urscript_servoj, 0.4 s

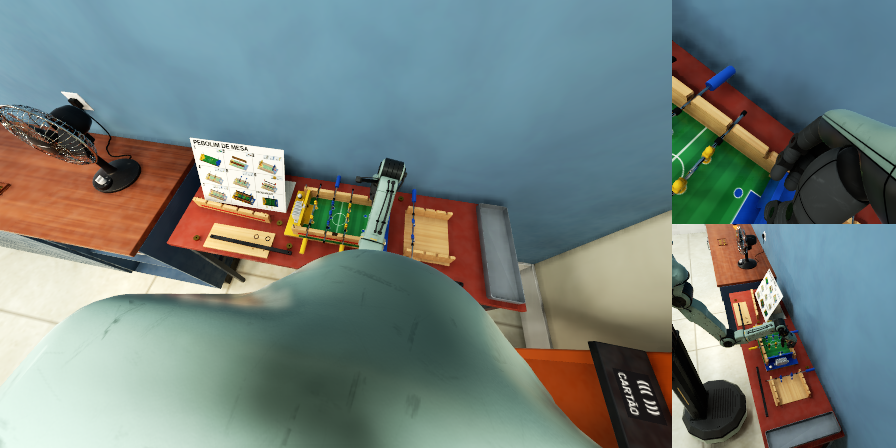R joints -2 21 88 3 -87 -7, 648 52 152, -26 -4 -97, 95 16 -26, 22, tips 20 36 149, 31 77 150, 8 77 150, -13 48 80. Torso joints 804. Base. Head 20 62. Camera 90 22 945, 44 16 -88, 34 -94 0
servoj([-0.0419, 0.3587, 1.5419, 0.0520, -1.5194, -0.1203])
rq_move(206)
set_thumb([0.020, 0.036, 0.149])
set_index([0.031, 0.077, 0.150])
set_middle([0.008, 0.077, 0.150])
set_ring([-0.013, 0.048, 0.080])
set_torso([0.804])
set_base([0.000, 0.000, 0.0000])
set_head([0.3498, 1.0834])

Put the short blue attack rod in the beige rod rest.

servoj([-0.0990, 0.3400, 1.5683, -0.0429, -1.5102, 0.0565])
rq_move(205)
set_base([0.000, 0.000, -0.0001])
